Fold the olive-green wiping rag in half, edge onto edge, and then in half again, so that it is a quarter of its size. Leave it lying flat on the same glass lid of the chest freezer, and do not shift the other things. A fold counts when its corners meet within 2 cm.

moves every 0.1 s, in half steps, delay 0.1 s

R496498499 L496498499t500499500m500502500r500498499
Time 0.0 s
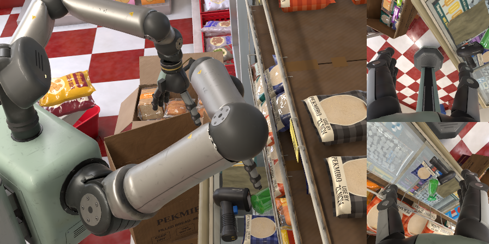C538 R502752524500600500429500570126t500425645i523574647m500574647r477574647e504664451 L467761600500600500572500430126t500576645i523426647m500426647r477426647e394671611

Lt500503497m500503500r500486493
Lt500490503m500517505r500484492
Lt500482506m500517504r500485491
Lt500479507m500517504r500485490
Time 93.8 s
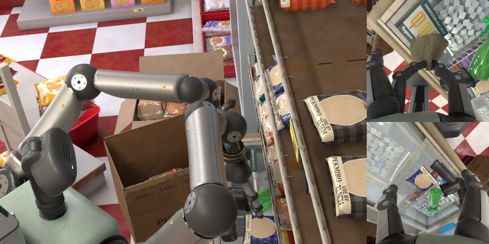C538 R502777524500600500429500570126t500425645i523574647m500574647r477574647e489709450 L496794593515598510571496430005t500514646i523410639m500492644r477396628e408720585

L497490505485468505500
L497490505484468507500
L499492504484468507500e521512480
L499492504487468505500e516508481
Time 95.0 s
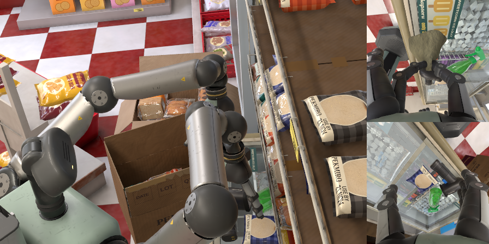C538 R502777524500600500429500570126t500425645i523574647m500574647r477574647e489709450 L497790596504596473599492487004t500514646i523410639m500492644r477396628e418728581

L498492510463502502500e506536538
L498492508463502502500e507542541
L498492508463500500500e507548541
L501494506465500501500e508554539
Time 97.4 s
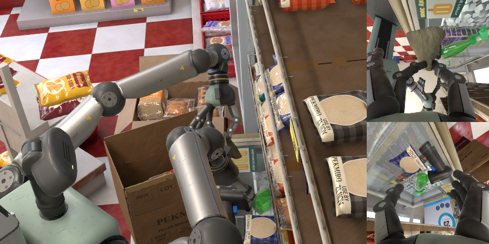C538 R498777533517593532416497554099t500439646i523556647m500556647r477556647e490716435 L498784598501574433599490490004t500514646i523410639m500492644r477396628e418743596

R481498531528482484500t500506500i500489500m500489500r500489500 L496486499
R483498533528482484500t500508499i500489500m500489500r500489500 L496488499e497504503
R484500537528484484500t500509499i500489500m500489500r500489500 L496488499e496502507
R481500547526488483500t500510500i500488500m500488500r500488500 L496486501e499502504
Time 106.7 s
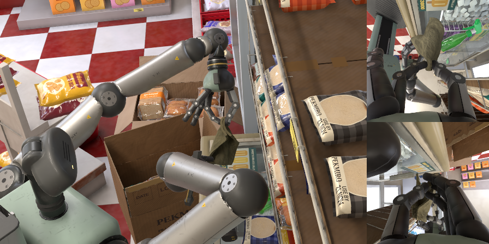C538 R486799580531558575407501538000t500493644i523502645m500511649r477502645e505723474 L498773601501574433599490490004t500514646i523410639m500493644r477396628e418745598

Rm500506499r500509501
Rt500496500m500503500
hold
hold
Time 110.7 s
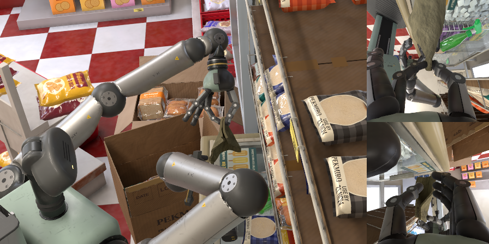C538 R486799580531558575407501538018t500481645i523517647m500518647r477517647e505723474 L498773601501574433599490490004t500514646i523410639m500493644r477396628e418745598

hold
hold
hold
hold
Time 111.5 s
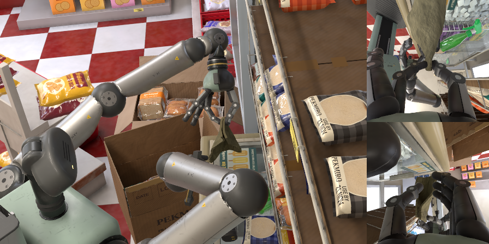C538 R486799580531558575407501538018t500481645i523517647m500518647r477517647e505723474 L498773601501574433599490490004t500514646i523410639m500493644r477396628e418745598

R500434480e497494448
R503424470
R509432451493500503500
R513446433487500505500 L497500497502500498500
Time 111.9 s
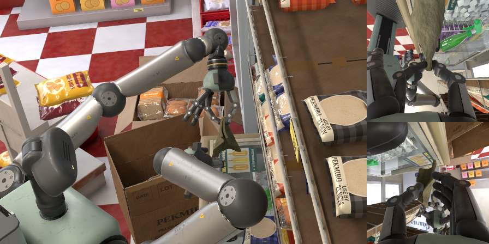C538 R486787575531558575407500538018t500481645i523517647m500518647r477517647e504721463 L498773601501574433599489490004t500514646i523410639m500493644r477396628e418745598

R517460424484500507500 L493500494515500499500
R516470419485500505500 L488500491529500498500
R515478413485500505500e502536425 L484500488537500498500
R516484416482500506500e504540435 L484502488537502498500
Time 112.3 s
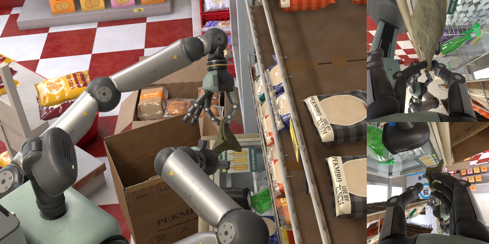C538 R490778562529565570407500538018t500481645i523517647m500518647r477517647e502725443 L497774600501579438599490489004t500514646i523410639m500493644r477396628e414737597

R516490428484500507500 L488502491531502497500
R513494441487500503500 L491502494525500497500
R510494447489502502500 L491502496523500499500e505468448
R510494445489502504500 L490502492529500498500e520474429
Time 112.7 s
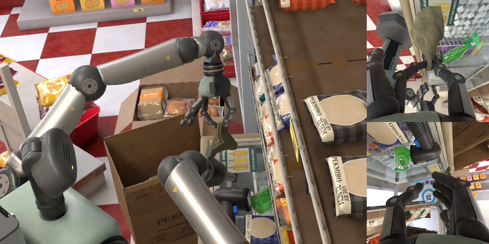C538 R493775545525573563407500537018t500481645i523517647m500518647r477517647e502733430 L495774598502591460599491486004t500514646i523410639m500493644r477396628e408724590

R510494443489500504500e490520463 L488502487535502498500e509470432
R507494461493500503500e488510473 L488502489533508497500e495470448
L489502494528516494500e490474461
L491504494524524493500e486476470
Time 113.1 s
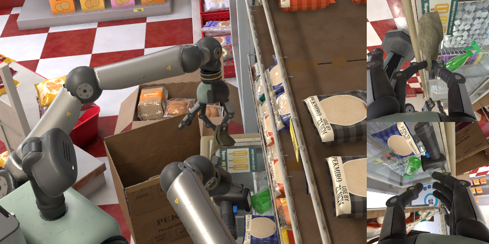C538 R496774532523578558407500537018t500481645i523517647m500518647r477517647e500737423 L493776597503599483598494482004t500514646i523410639m500493644r477396628e409717577

R498500502 L493504494520528492500
L496502491521530490500
L496502491521530490500
L494502490519530490500
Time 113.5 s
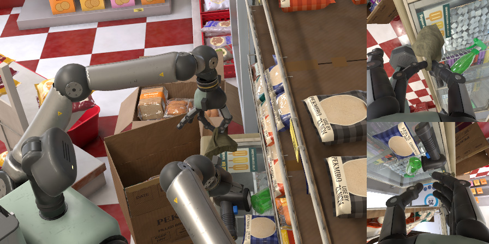C538 R496774532523579557407500538018t500481645i523517647m500518647r477517647e500737423 L493777596507600497593493464004t500514646i523410639m500493644r477396628e404711571

L495504493518528492500e482488496
L495504495521528490500
L497506495521530490500e481490502
L497504493519530490500
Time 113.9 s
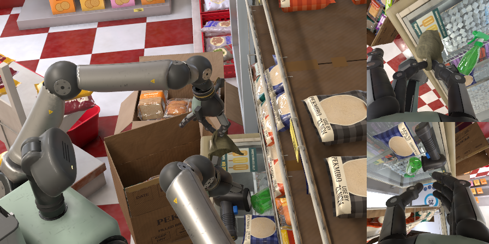C538 R496774532523579557407500538018t500481645i523517647m500518647r477517647e500737423 L492778594516598511581494441003t500514646i523410639m500493644r477396628e399707569

L497504493518530492500e482492508
L499502494517528489500e479494520
L499506494513530487500e474496535
L501506496510530484500e467498548
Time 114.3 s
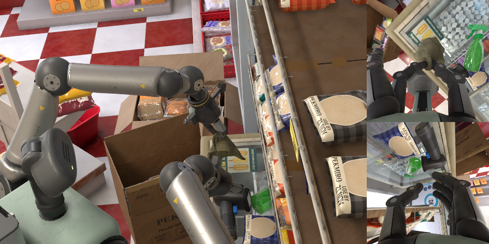C538 R496774532523579557407500538018t500481645i523517647m500518647r477517647e500737423 L493779593526594520565498424003t500514646i523410639m500493644r477396628e394704571

L501504496506530481500e465504556
L501504494506530481500e464510562
L501506494506530481500e468516563
L503504495505532479500e469518565
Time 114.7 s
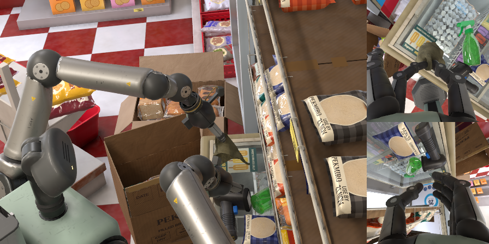C538 R496774532523579557407500538018t500481645i523517647m500518647r477517647e500737423 L494780592543589518545497411003t500514646i523410639m500493643r477396628e386705583

L505504497504532480500
L505504497506530481500
L505506495506530481500
L505504495504530480500
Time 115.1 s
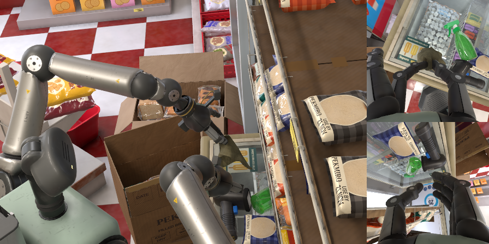C538 R496774532523579557407500538018t500481645i523517647m500518647r477517647e500737422 L496782591558581511523496403003t500514647i523410639m500493643r477396628e379708594

L505504497504530480500
L505506497504530480500
L505506497504530480500
L503504497503522486500
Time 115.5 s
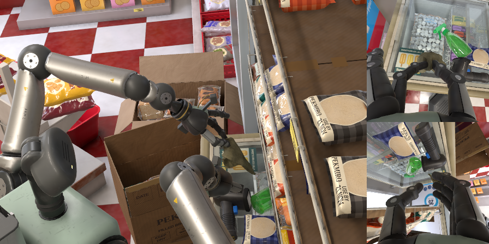C538 R496774532523579557407500538018t500481645i523517647m500518647r477517647e500737422 L498783590569572501503498400003t500514647i523410639m500494643r477396628e374712603

L498498498501508494500
hold
hold
hold
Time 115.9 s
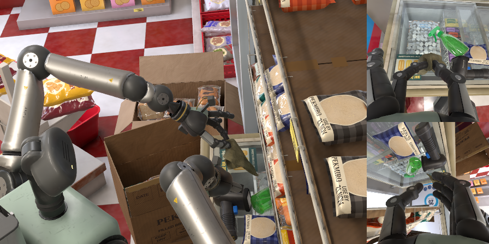C538 R496774532523579557407500538018t500481645i523517647m500518647r477517647e500737422 L499783590574567494490501400003t500514647i523410639m500494643r477396628e372715606

L498500502
hold
hold
hold
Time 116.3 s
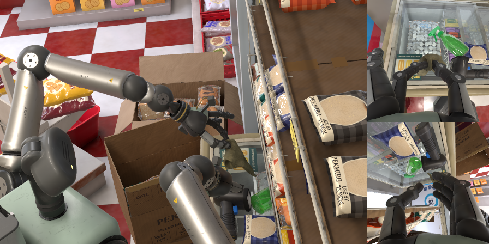C538 R496774532523579557407500538018t500481645i523517647m500518647r477517647e500737422 L499783590574567494490501400003t500514647i523410639m500494643r477396628e372715606

hold
hold
hold
hold
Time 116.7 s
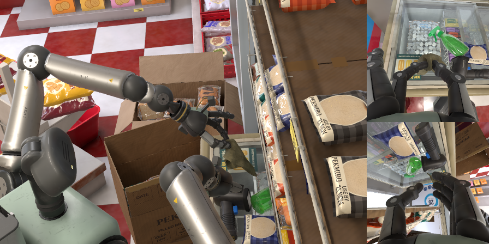C538 R496774532523579557407500538018t500481645i523517647m500518647r477517647e500737422 L499783590574567494491501400003t500514647i523410639m500494643r477396628e372715606

hold
hold
hold
hold
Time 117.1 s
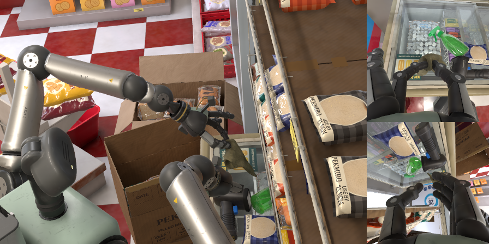C538 R496774532523579557407500538018t500481645i523517647m500518647r477517647e500737422 L499783590574567494491501400003t500514647i523410639m500494643r477396628e372715606

hold
hold
hold
hold
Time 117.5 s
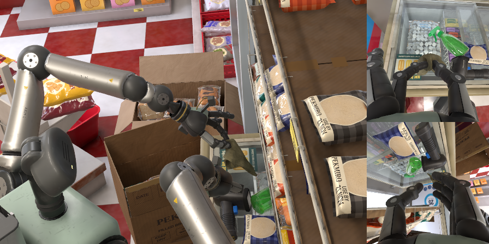C538 R496774532523579557407500538018t500481645i523517647m500518647r477517647e500737422 L499783590574567494491501400003t500514647i523410639m500494643r477396628e372715606

hold
hold
hold
hold
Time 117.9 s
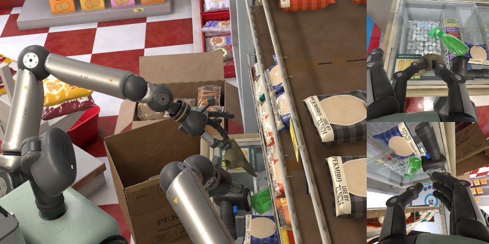C538 R496774532523579557407500538018t500481645i523517647m500518647r477517647e500737422 L499783590574567494491501400003t500514647i523410639m500494643r477396628e372715606

hold
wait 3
L498496500500500498500
L506488501501500496500
L516478501499502494500
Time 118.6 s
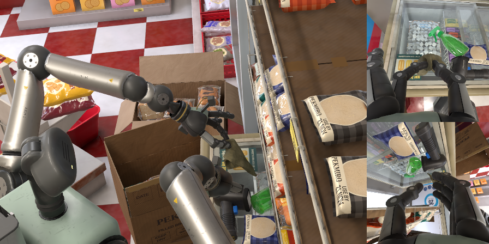C538 R496774532523579557407500538018t500481645i523517647m500518647r477517647e500737422 L499783590574567494491501400003t500514647i523410639m500494643r477396628e372715606

L529478500498502489500
L541482501499500487500
L545490502499500487500
L545496502498500489500m500506498
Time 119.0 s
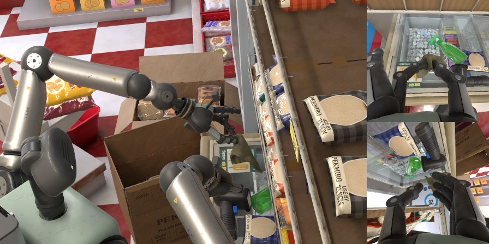C538 R496774532523579557407500538018t500481645i523517647m500518647r477517647e500737422 L505779590579561493490501401003t500515647i523410639m500494643r477396628e375716607

L537498500500500492500
L525500499500500492500
L511498498
hold
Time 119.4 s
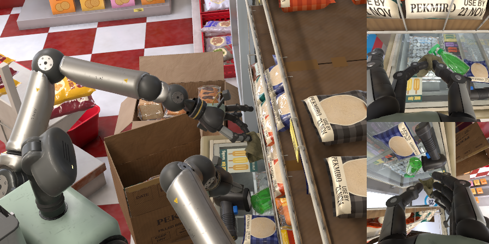C538 R496774532523579557407500538018t500481645i523517647m500518647r477517647e500737422 L514779590582556492490501401003t500515647i523410639m500494643r477396628e381719607

hold
hold
hold
hold
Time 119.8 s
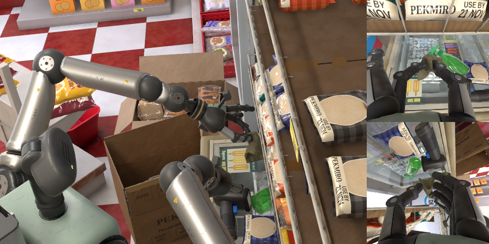C538 R496774532523579557407500538018t500481645i523517647m500518647r477517647e500737422 L515779590583556492490501401003t500515647i523410639m500494643r477396628e382720608

L498498502
hold
hold
hold
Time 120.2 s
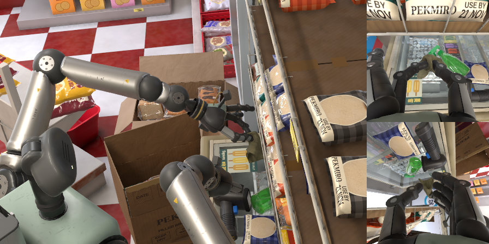C538 R496774532523579557407500538018t500481645i523517647m500518647r477517647e500737422 L515779590583556492490501401003t500515647i523410639m500494643r477396628e382720608

hold
hold
L498496500
hold
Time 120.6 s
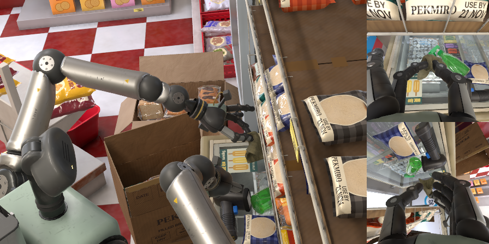C538 R496774532523579557407500538018t500481645i523517647m500518647r477517647e500737422 L515779590583556492490501401003t500515647i523410639m500494643r477396628e382720608

hold
hold
hold
hold
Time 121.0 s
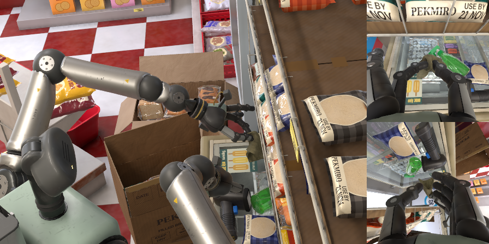C538 R496774532523579557407500538018t500481645i523517647m500518647r477517647e500737422 L515779590583556492490501401003t500515647i523410639m500494643r477396628e382720608

hold
hold
hold
hold
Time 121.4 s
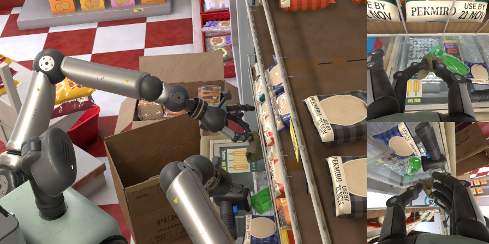C538 R496774532523579557407500538018t500481645i523517647m500518647r477517647e500737422 L515779590583556492490501401003t500515647i523410639m500494643r477396628e382720608

hold
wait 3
L491508502500512500500
L487516505500526500500
L482520508500532502500
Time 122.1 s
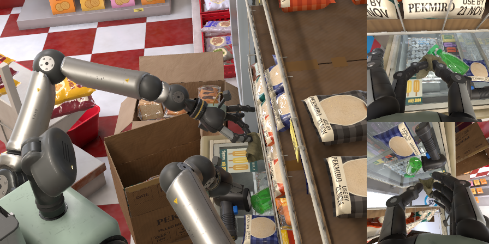C538 R496774532523579557407500538018t500481645i523517647m500518647r477517647e500737422 L514780590582556487484501401003t500515647i523410639m500494643r477396628e381721609

L482522508500534502500
L482522506500534500500
L479524504500532500500m500506497
L473530502500514500500
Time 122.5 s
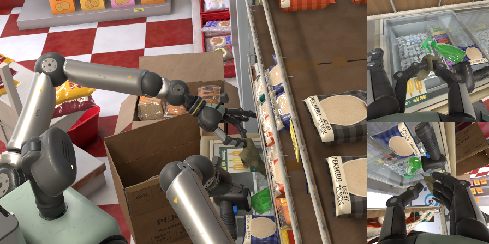C538 R496774532523579557407500538018t500481645i523517647m500518647r477517647e500737422 L511785591576557468460501408003t500515647i523410639m500495643r477396628e380727615

L467534501500496500500m500506498
L461538500500488500500
L463536500500484500500e479498504
L467540501500482500500
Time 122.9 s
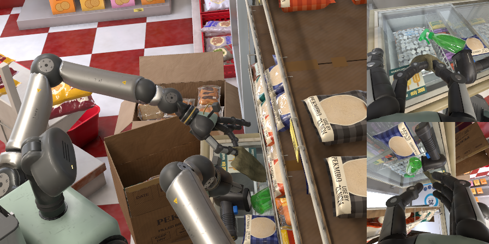C538 R496774532523579557407500538018t500481645i523517647m500518647r477517647e500737422 L504793592576557469462501408003t500515647i523410639m500495643r477396628e375730618

L467540501502480500500
L469542501502480500500
L474540498502482500500e495514511
L480534500502484500500e497520516
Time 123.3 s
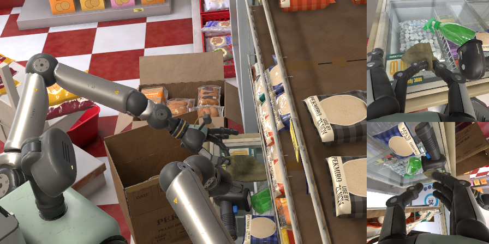C538 R496774532523579557407500538018t500481645i523517647m500518647r477517647e500737422 L498802592580557481476502403003t500515647i523410639m500495643r477396628e372729619

L484524500500488500500e499518512
L490512500500492500500e501510506
hold
hold
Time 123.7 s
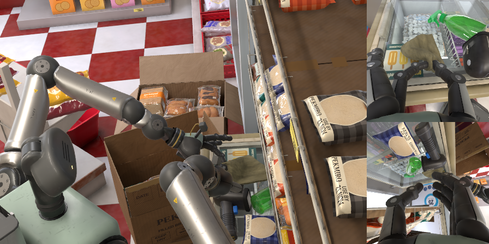C538 R496774532523579557407500538018t500481645i523517647m500518647r477517647e500737422 L495807592581557488484502401003t500515647i523410639m500495643r477396628e371733621

hold
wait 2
L487494493504496499500
L476490487509490498500
L467488481511486498500
